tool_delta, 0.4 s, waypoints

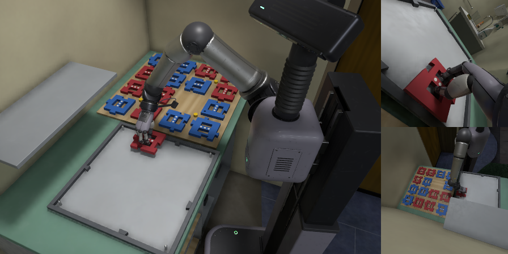R -158 798 773, -1 100 -1, -39 -1 -92, 10, tips 13 25 105, 21 48 106, 5 49 105, -8 37 46. Base. Camera 1655, 0 69 73, 100 0 0

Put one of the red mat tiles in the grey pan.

R500502501499499501490t503523492i497487494m499490495r500500500
